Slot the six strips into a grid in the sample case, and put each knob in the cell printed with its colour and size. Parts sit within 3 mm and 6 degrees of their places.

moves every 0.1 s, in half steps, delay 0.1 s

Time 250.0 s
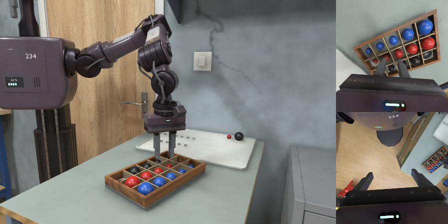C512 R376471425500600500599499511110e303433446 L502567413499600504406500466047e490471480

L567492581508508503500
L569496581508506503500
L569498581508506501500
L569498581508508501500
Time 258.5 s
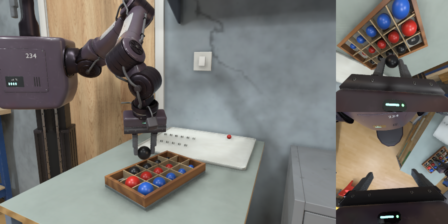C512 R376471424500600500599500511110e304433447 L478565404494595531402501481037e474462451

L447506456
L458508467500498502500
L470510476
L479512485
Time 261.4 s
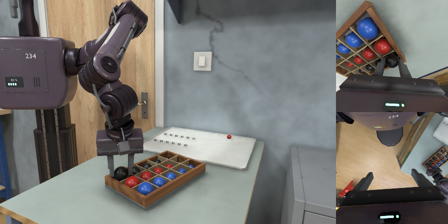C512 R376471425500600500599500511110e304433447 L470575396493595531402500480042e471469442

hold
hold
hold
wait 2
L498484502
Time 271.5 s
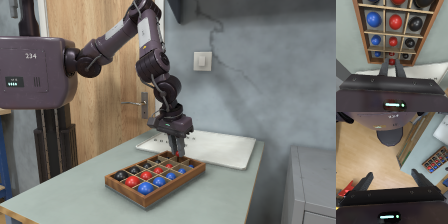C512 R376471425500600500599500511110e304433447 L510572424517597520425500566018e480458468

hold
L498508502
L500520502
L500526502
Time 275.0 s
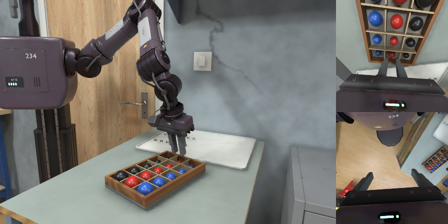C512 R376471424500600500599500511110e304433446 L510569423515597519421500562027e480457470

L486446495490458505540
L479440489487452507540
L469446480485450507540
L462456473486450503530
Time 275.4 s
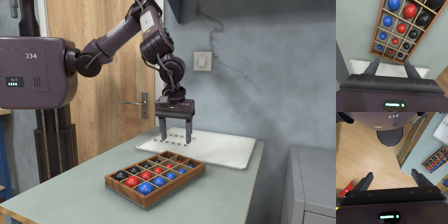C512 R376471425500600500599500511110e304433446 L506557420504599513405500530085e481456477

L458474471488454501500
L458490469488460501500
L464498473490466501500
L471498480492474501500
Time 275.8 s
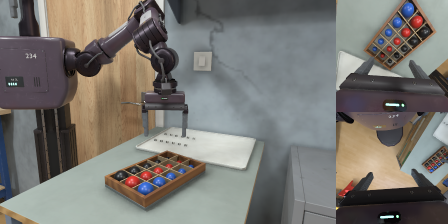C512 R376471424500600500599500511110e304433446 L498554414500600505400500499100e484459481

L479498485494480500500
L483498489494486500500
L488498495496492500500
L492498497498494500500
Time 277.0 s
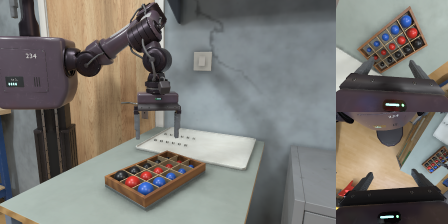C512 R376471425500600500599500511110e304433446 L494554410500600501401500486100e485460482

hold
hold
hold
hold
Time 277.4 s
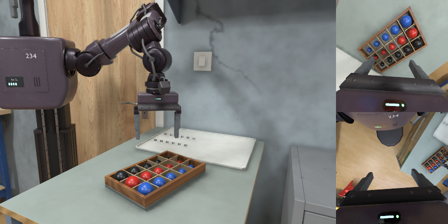C512 R376471425500600500599500511110e304433446 L494554410500600501401500486100e485460482

done
